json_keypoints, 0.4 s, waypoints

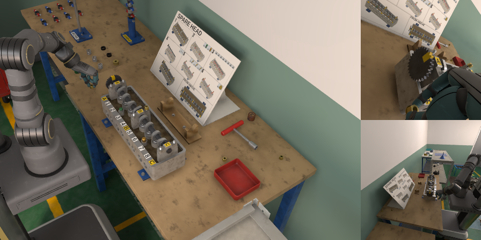R 328 193 130, 0 1 -100, 70 -72 0, 2, tips 13 29 104, 13 49 105, 5 38 53. Base. Camera -20 -934 1101, 39 58 -72, 84 -55 2
{"arm": {"points": [327.9, 192.8, 250.5, 320.4, 201.5, 130.5, 336.0, 185.4, 130.4], "thumb": [12.9, 28.6, 104.4], "index": [13.5, 49.0, 105.5], "middle": [5.4, 38.2, 52.8]}, "base": [0.0, 0.0, 0.000]}

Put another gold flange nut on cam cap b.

{"arm": {"points": [359.6, 47.4, 319.9, 357.7, 56.7, 199.9, 361.9, 37.1, 199.9], "thumb": [13.9, 40.1, 100.6], "index": [15.2, 38.3, 101.6], "middle": [5.4, 37.7, 53.0]}}
